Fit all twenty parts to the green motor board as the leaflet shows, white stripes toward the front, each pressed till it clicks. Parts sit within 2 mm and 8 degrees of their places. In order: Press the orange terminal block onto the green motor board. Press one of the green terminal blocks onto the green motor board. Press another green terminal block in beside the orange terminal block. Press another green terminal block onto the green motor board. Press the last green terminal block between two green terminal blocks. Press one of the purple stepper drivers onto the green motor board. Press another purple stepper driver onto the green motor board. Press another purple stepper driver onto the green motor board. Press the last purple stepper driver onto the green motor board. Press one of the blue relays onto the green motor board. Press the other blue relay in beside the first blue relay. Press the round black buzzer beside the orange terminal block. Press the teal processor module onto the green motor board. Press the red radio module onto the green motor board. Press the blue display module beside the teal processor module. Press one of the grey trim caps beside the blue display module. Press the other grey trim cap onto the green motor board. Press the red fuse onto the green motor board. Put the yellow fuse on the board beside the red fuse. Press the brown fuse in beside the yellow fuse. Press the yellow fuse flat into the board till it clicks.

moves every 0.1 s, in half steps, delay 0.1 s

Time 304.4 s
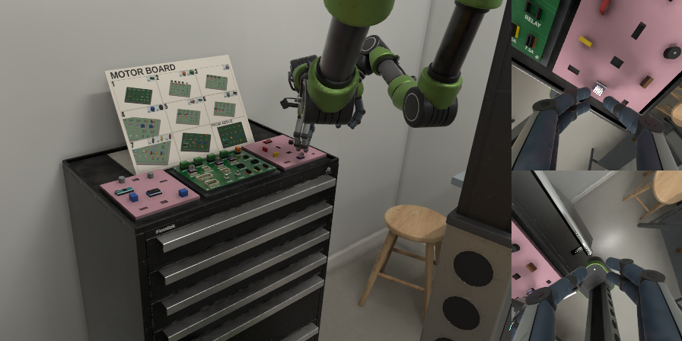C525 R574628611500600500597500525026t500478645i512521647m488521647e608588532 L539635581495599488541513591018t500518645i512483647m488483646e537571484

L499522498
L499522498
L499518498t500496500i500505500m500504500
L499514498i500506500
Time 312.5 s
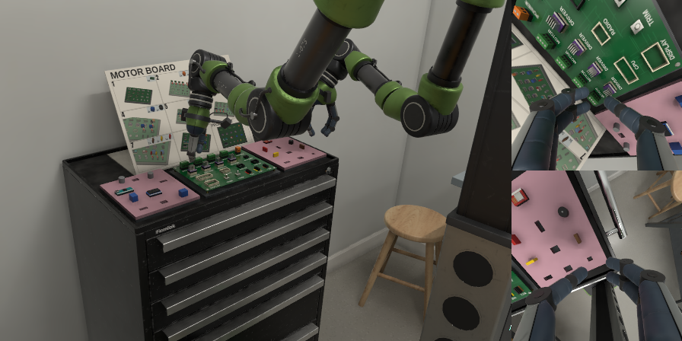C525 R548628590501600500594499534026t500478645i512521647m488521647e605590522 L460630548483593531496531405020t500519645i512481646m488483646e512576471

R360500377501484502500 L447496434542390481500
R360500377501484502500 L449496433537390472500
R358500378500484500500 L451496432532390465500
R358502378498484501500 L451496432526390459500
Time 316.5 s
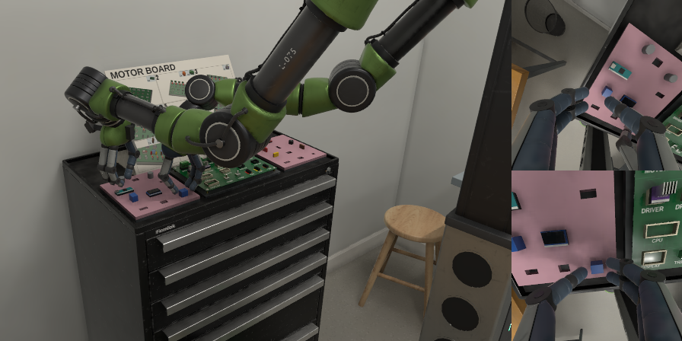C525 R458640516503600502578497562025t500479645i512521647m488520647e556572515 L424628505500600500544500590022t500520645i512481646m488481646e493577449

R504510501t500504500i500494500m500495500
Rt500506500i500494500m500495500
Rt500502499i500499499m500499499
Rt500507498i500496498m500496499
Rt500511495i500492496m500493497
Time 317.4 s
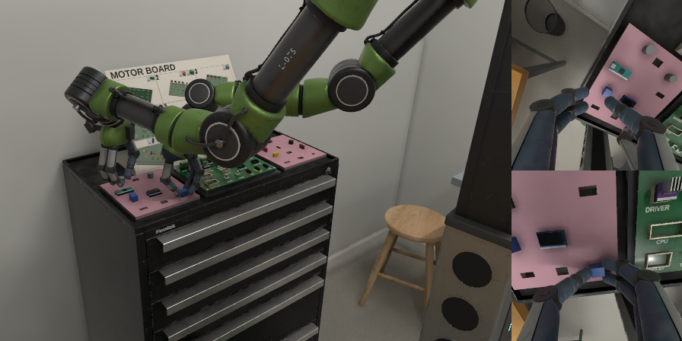C525 R458641516503600502578497562012t500486645i512516646m488515646e555572515 L424628505500600500544500590022t500520645i512481646m488481646e493577449

hold
R502490499 L504498501501508502500
R503480501500498500500 L504498501501520504500
R508462504 L505498502504540511500
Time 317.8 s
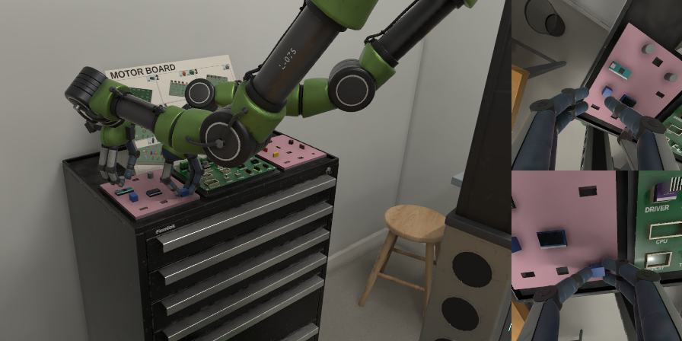C525 R458641516503600502578497562012t500486645i512516647m488515646e555571515 L424628505500600500545500589022t500520645i512481646m488481646e493577449

R515446514 L508500504507560521500
R536442536 L510500503509582531500
R556446563 L512500504508600542500
R580462591 L511500507504612549500
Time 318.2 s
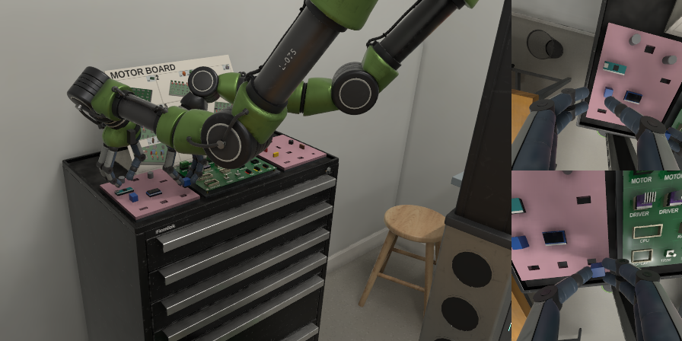C525 R462632521502600502578497563012t500486645i512516647m488515646e560575516 L424628505486599507577506564022t500520645i512481646m488481646e495578449

R598476612 L513502508500616555500
R608488623500500500500 L511502509493618558500
R612494628 L511504507485618560500
R613498630 L508502506475618557500
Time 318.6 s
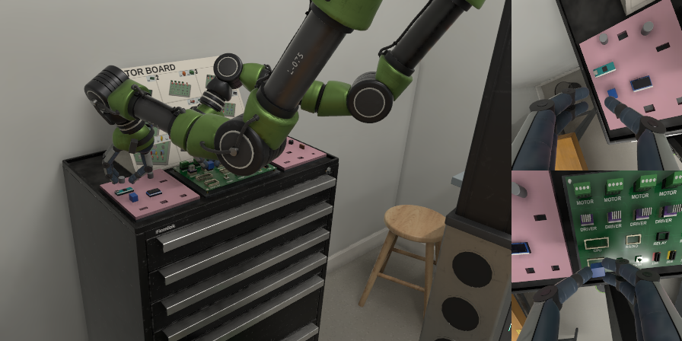C525 R475630536502600502578498563012t500486645i512516647m488515646e569580520 L425629507467592520594530515022t500520645i512481646m488481646e500581448

R612500628 L508502506467618552500
R608502623 L510500503460618544500
R601508613 L510500503453620535500
R583516594 L511498500447620525500
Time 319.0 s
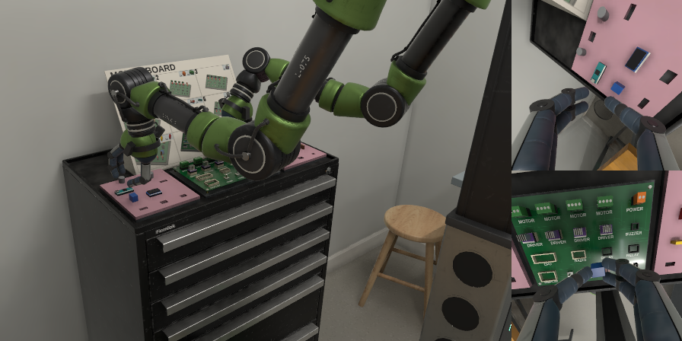C525 R492630556502600501578498563012t500486645i512516647m488515646e579584524 L426629508458586530571552452022t500520645i512481646m488481646e506583449

R565526573 L511498500442620516500
R541530545t500511496i500489496 L511496500441620508500
R523534524 L509496501441622501500
R511526507 L507498502443624494500
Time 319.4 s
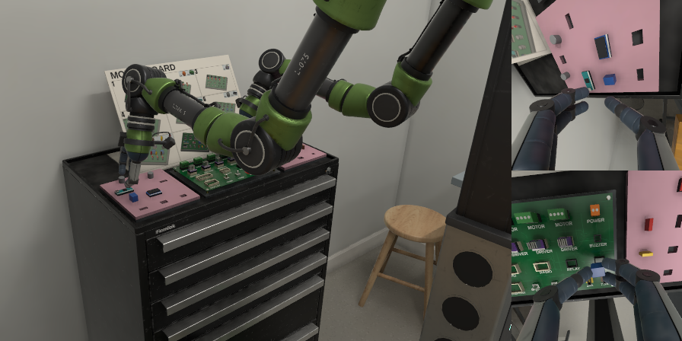C525 R502634568502600501578498563013t500486645i512516647m488515646e584585527 L427629508469591528518535408022t500520645i512481646m488481646e507583452

R504514501 L508498504447624489500
L508500504452620485500
L508504504460612482500
L505512502468594481500
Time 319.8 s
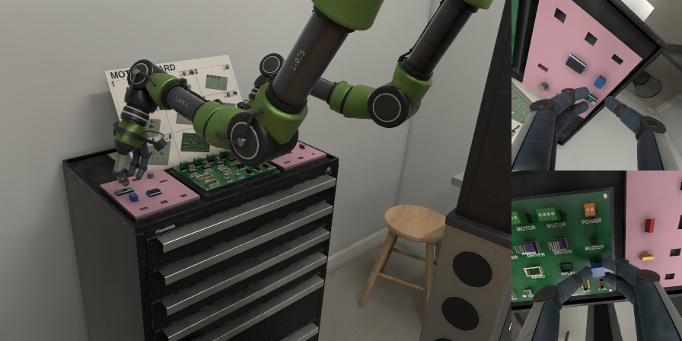C525 R503636568502600502578497563013t500486645i512516647m488515646e585585527 L428630509490598515456509411022t500520645i512481646m488481646e505580456

L503518501475574483500
L504528499485548488500
L504530499491526493500
L504522499
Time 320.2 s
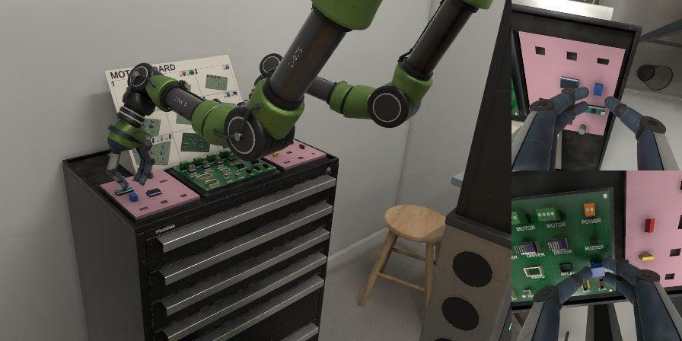C525 R503637568502600502578497563013t500486645i512516647m488515646e585585527 L429634509503600503425504434022t500520645i512481646m488481646e503579459

hold
hold
hold
L501500497
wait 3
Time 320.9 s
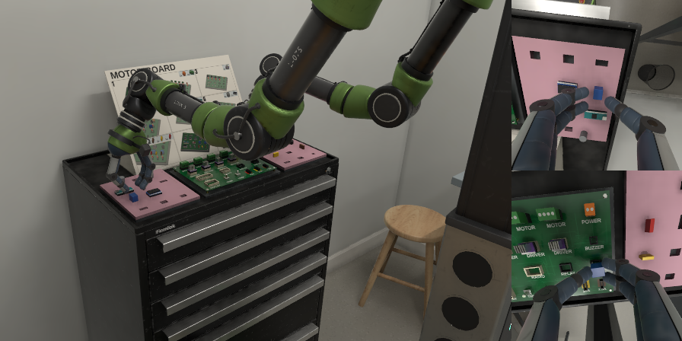C525 R503636568502600502578497563013t500486645i512516647m488515646e585585527 L429635509504600502424504435022t500520645i512481646m488481646e503579459

R501498497
L499498498
R499498498
hold
L501500497
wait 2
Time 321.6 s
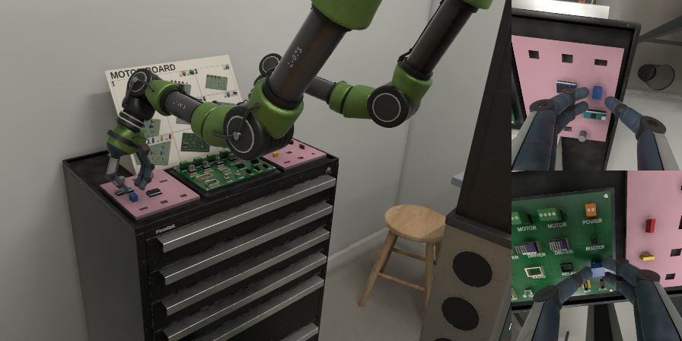C525 R502636568502600502578497563013t500486645i512516647m488515646e585585527 L429636509504600502424504435022t500520645i512481646m488481646e503579459

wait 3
R501498497497500497500 L504504499500502500500
R501500497495502493500 L504512499500504500500
R501500497495502493500 L504520499
R502500499496502495500 L502522499
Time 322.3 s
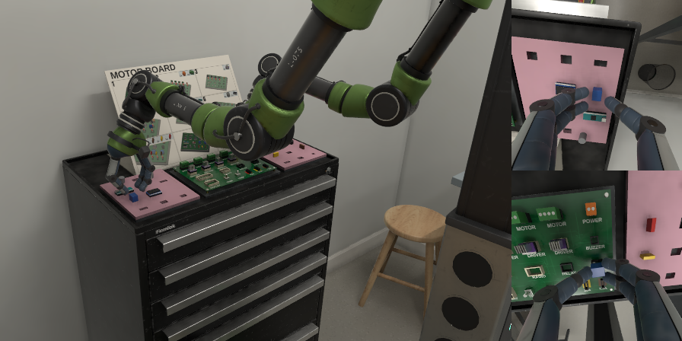C525 R502637568505600500578496563013t500486645i512516647m488515646e583584528 L429637509504600502423504436022t500520645i512481646m488481646e503579459

R502502499 L502520499
R504504499 L502518499t500497500i500504500m500504500
R504508499 L503514497t500496500i500505500
R504512499 L501510497m500504500
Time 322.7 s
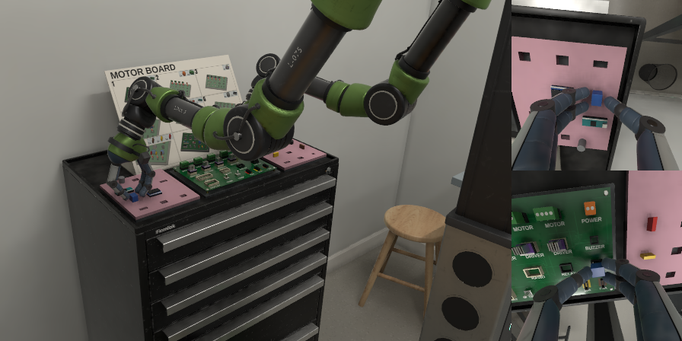C525 R502637568506600499578496562012t500486645i512516646m488515646e583584529 L429641509504600502423504436017t500518645i512483647m488484646e503579459

R501514497 Lt500496500i500505500m500505500
R501518497 Lt500496500i500505500
L502500499t500501500i500502500m500501500
R504514499 Lt500496498i500503498m500503498
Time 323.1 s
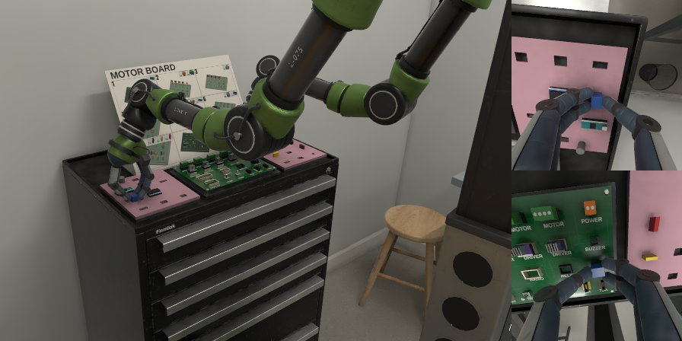C525 R502638568506600499578496562012t500486645i512516646m488515646e583584529 L429641508504600502423504436012t500515645i512486647m488486647e503579459

Lt500491496i500506497m500507497
Lt500488495i500509496m500509496
hold
hold
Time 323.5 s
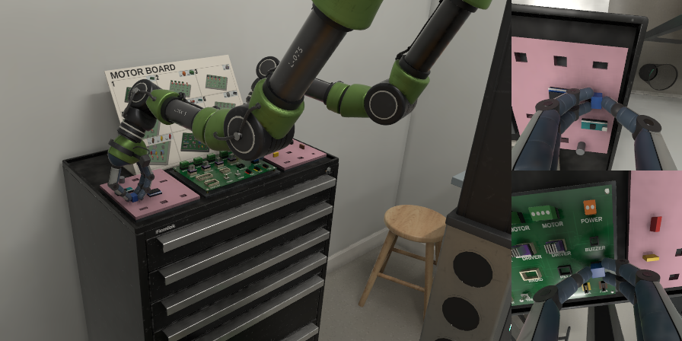C525 R502639568506600499578496562012t500486645i512515646m488515646e583584529 L429642508504600502423504436010t500514644i512487646m488487646e503579459

R502504499t500505498i500494498m500495498 L502490499500502500500
R502498499t500501500i500499500m500499500 L503478501500504500500
R501490497t500499500i500501500m500502500 L506458504500508500500
R502478499t500497500i500503500m500503500 L515442512500514500500
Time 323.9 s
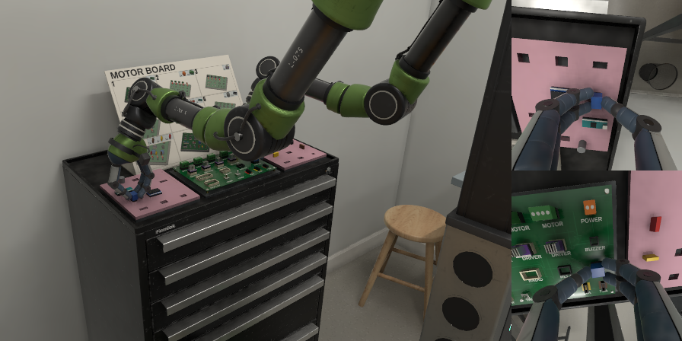C525 R502639568506600499578496562015t500485645i512517647m488516646e583584529 L429639509504600502422504438010t500514644i512487646m488487646e504579459

R510462509t500497500i500503500m500503500 L537440527500526500500
R522448526501500502500t500501500i500499500m500499500 L563446546500542500500
R545452556t500499500i500499500m500499500 L586464565500558500500
R567464589501498504500i500499500 L601478577500570500500
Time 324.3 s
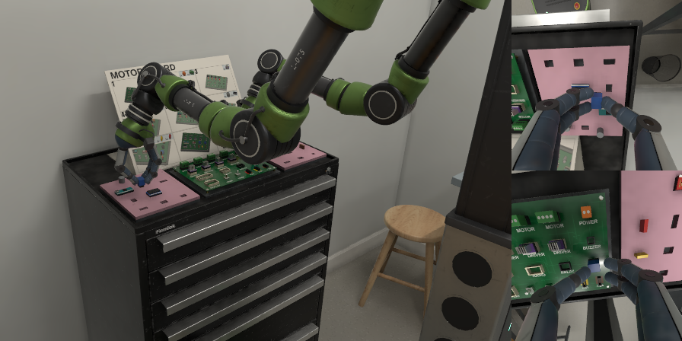C525 R505632571505600499578496562017t500483645i512518647m488518646e584584530 L436631515504600502411504454010t500514644i512487646m488487646e508581458

R586478618t500498500 L608490585500576500500
R597488638503498503500 L611496588502578499500
R600496643503498503500t500499500 L612500590502578499500
R599502637503498503500 L611500588502578499500
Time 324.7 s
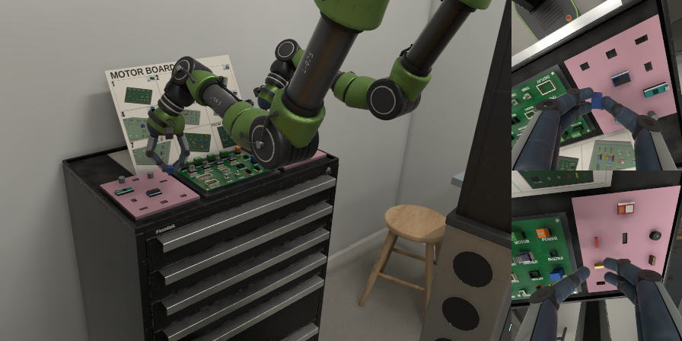C525 R516630588503600500578498563019t500482645i512518647m488518646e586583535 L451630527504600500401504489010t500514644i512487646m488487646e515583458

R585510617503498503500m500501500 L611498588502578499500
R568520591 L612498586502580499500
R545528556 L612498586502580499500
R524530528 L611500587502578499500
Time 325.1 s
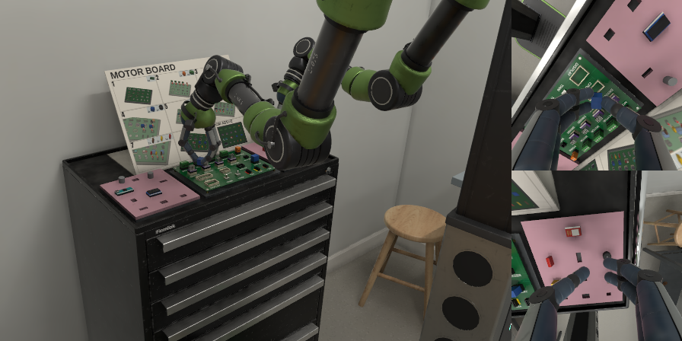C525 R529632607502600501577498564020t500481645i512518647m488518646e589581544 L469630541504600498405504531010t500514644i512487646m488487646e521584459

R510524509 L607502583502576499500
L602506579502572499500
L586514565502562499500
L567524553502548499500
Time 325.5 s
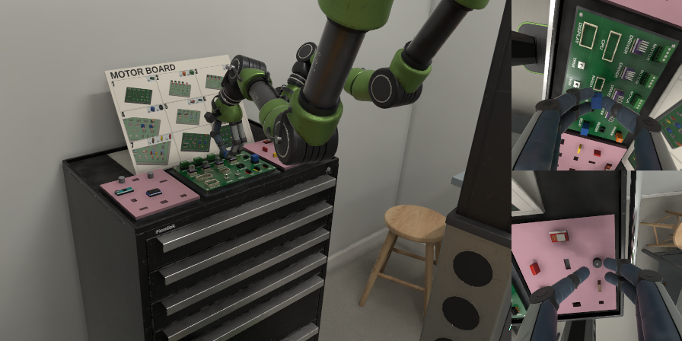C525 R531636609502600501577498564020t500481645i512518647m488518646e589580546 L486630554503600496426505567010t500514644i512487646m488487646e525584462

L543532532502530499500
L522534516
L510526503
hold
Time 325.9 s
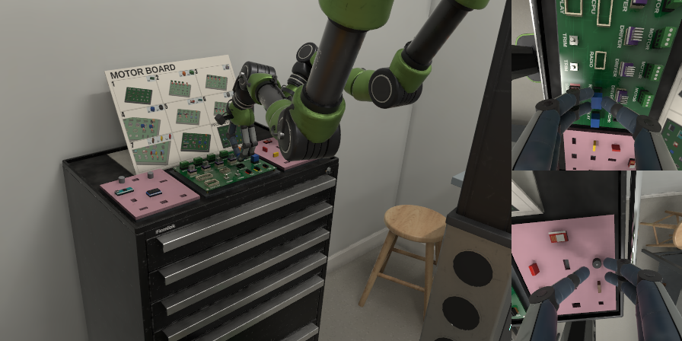C525 R531636609502600501577498564020t500481645i512518647m488518646e589580546 L493635560502600496438504578010t500514644i512487646m488487646e527583465

hold
hold
hold
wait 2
R499498496
